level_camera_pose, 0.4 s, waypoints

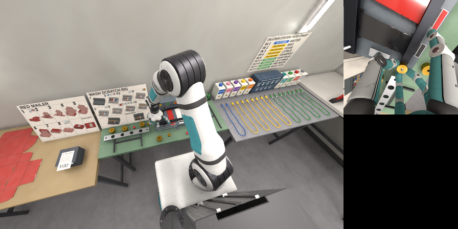R -114 762 468, -1 100 0, -29 0 -96, 23, tips 0 -19 145, 89 -29 145, 11 20 146, -14 11 144, -89 -29 145. Base. Head -14 54. Camera 837, 0 81 58, 100 0 0
R471691367499600500471500404023t500500500i500500500m500500500r500500500l500500500 B500500500 E500500

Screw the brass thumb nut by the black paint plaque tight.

R472689367499600500471500404023t500500499i501500499m502500499r502501499
